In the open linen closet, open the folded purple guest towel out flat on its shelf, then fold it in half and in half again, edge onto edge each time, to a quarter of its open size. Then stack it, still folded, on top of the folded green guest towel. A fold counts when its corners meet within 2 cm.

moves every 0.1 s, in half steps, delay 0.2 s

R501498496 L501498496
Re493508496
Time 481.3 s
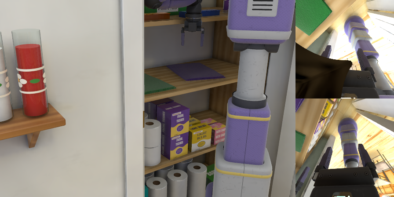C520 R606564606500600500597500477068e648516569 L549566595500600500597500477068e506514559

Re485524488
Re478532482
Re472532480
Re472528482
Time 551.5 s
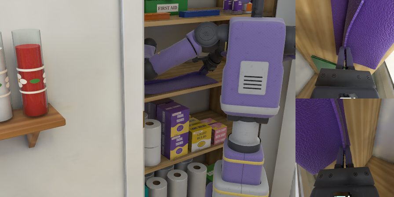C520 R570611650463571560473430566003e624575578 L496612613485596525542529414003e503578545

hold
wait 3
R502496494
hold
hold
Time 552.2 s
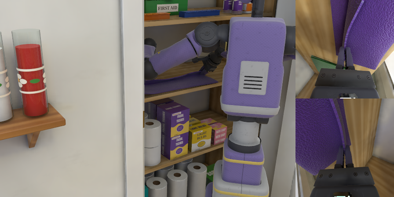C520 R570611650463571560473430566003e623575578 L496612613485596525542529414003e503578546

hold
R501502498505500503500 L500504500498498499500
R500506500507500504518 L499508502497498498518
R498504499
hold
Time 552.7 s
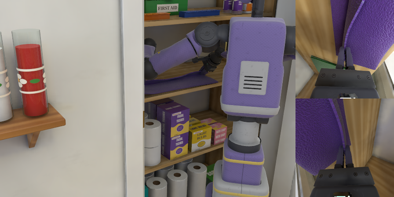C520 R570612650462570561473429565003e623576577 L496612613485596525543529414003e502577546

L499502497
hold
hold
hold
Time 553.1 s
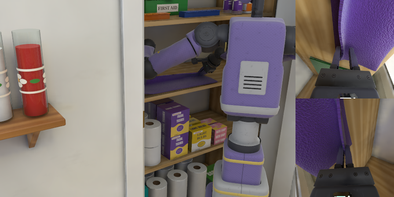C520 R569612651462569561474428564003e623576577 L496613614486596524543527414021e502577547

hold
hold
hold
hold
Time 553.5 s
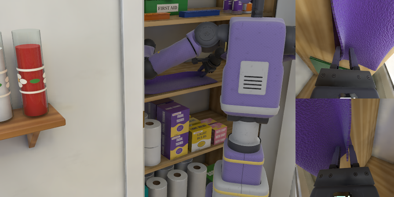C520 R569612651462569562474428564021e623576577 L496613614486596524543527414021e502577547

R503496495
R503496495502500501500
R500490500505500503500 L499492502502500501500
R498484503508500506500 L496484507503500502500
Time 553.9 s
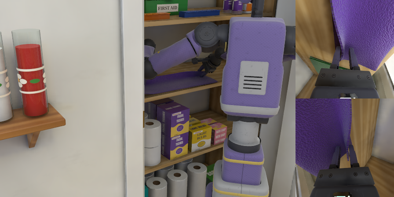C520 R569612651462569562474428564021e623576577 L496613614486596524543527414021e502577547

R497474505510500507500 L492474512508500506500
R497466505510500507500 L492464512512500508500
R499464502507500504500 L496462509513500509500
R501466498505500503500 L498466506513500509500
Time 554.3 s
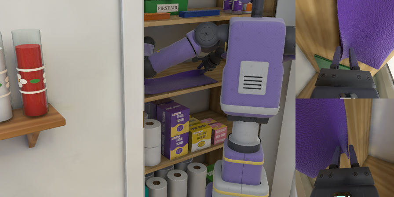C520 R569608653459563566477423560021e624576577 L494609616483595528542532415021e502576548

R502478497 L499480502
R502492497
hold
hold
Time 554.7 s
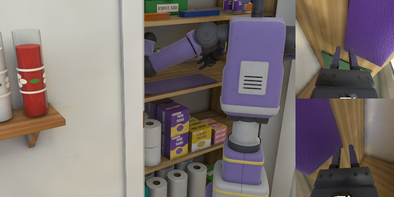C520 R568603653458561568479421558021e625575578 L494603618479592534541540418021e502576547

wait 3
R503498495
L502496497
hold
hold
L501498496
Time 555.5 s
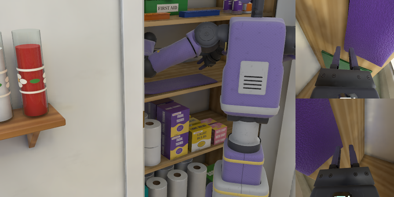C520 R568603653458561568479421558021e625575578 L494603618479592534541540418021e502576547

R507498486495502497500 L502498494503496499503
R517498471482502491500 L502498489505486496500
R530498455473506487500 L502498487507474490507
R541500443466512482500 L499500483509464487500
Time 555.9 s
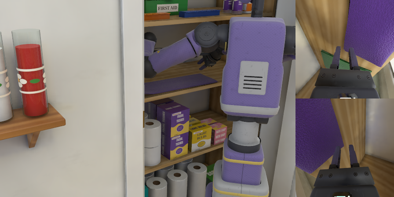C520 R569603652460564566478424561021e625576578 L494603617479591535543541420024e502576547

R546504435467518481500 L501498481509460487504
R549506434472526481500 L501498481509460487500
R551512435475536481500 L501498481510460485504
R551518438479542481500 L501498481509460482500
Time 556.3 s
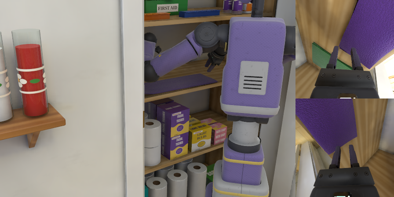C520 R578604640476582552477443579021e631576578 L493603614478591535567540438032e504580545

R547528445484540487500 L499500483509460482503
R536538454491532492500 L499500483510460485500
R526556465498522496500 L501500481510460485503
R519580472503514499500 L499500483511462483500
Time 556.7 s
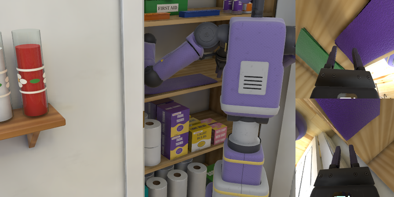C520 R588609627499590545496455589021e633580576 L493604611479591535588533465039e507584544

R514590476505508503500 L499502483511462483500
R512588479507504504500 L499504483509462482500e507506490
R509586482508500506500 L499504483509462482505e505506489
R509586487512498508500 L498504482512460482500
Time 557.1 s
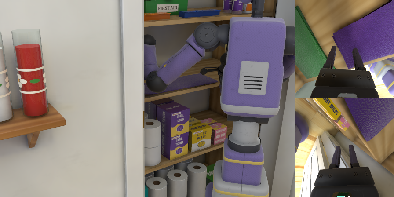C520 R591627622503588547505453588021e636589570 L492604607480591536597523496042e511589542

R508584488515498510500 L499506483512462482500
R507584490518496512500 L498506484512462482500e512510489
R504576493518496512500 L498506484511466483504e506504484
R502562494516494513500 L499504487509472487500e508506491
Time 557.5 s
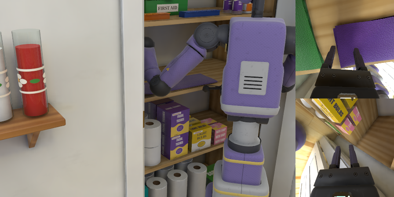C520 R593646620497583555508445583021e639596562 L492606604482591539596507527047e514592540

R501540496511494509500 L500502493506482492500
L501500496502492497500
R501500498502500501500
hold
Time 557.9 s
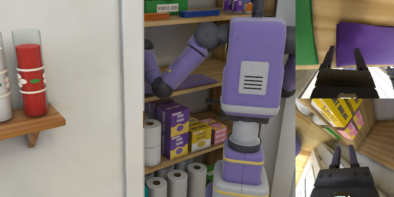C520 R593658619489577563509438578021e638600556 L491607602483590541590497544051e516593538

hold
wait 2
R500498500
hold
hold
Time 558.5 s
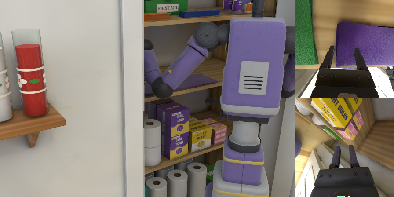C520 R593658619489577563509438578021e638600556 L491607602483590541590497544051e516594538

hold
R503496499 L502500497
R503490499e493494496 Le503494499
R501480498e489488488 Le507486497
R499472497e487480487 Le509480494
R502468497e486472488 Le510476492
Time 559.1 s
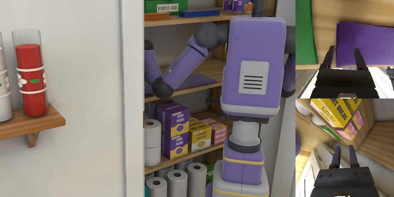C520 R593657619489577563509438578021e638599555 L491607602483590541590497544051e516593537

R502464497e488468489 Le512474493
R501464498e487468491 Le511474495
R501468498e488472492 Le509476497
R501474498e490476493 L501496498e507480497
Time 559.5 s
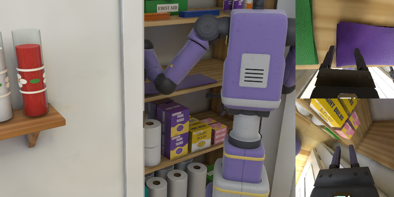C520 R593650619489577563509438578021e636594552 L491607602483590541590497544051e519588535

R501482496e490484493 Le506486499
R501490496e490494493
hold
hold
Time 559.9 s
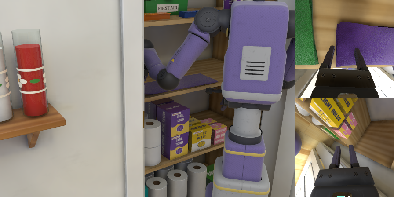C520 R593645619489577563509438578021e634589550 L491607602483590541590497544051e521584534

L494514491506496492500
L487530487509494482500
L489536488507496486500
L496534492506496492500
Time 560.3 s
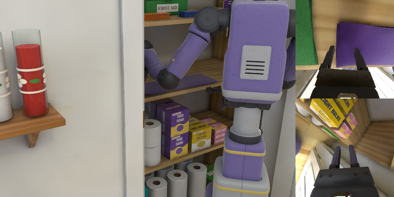C520 R593645619489577563509438578021e633589550 L491608601485590542589494545051e521584534

L501526496
L502514497500500500500
hold
L499500497500500500491
